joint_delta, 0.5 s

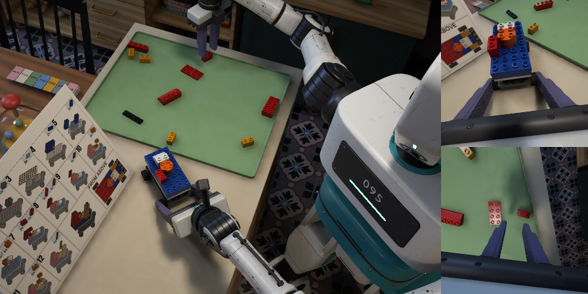R joints -57 48 88 89 -114 112 28, 65 -705 76, 0 0 -100, -97 -25 0, 36. L joints 75 -12 -102 72 85 -27 -8, 372 -330 20, -1 -77 -64, -100 1 0, 89. Torso joints 354. Base. Camera 658 230 1110, -34 -48 -81, -85 52 5

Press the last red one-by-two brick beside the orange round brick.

R492503510452482482491500 L500500500501499500501490 B500500500
